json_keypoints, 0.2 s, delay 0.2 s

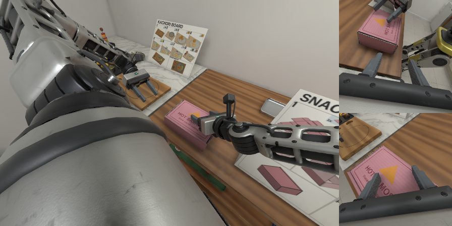R 364 235 925, 27 78 -57, 94 -33 0, 75. L 228 437 955, 17 -85 -50, -95 -27 14, 62. Base. Head 56 49. Camera 84 65 1287, 37 54 -76, 83 -56 0
{"right": {"points": [331.5, 141.9, 993.5, 319.7, 250.8, 925.3, 408.9, 219.4, 925.4]}, "left": {"points": [207.1, 538.7, 1014.5, 188.8, 425.5, 960.5, 266.6, 447.8, 949.2]}, "base": [0.0, 0.0, 0.000], "head": [0.977, 0.858]}

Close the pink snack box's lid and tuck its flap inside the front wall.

{"right": {"points": [334.5, 77.6, 1039.7, 317.0, 188.0, 970.8, 417.5, 152.7, 970.9]}, "left": {"points": [194.4, 555.2, 1027.6, 167.5, 439.5, 974.9, 262.4, 466.7, 961.1]}}
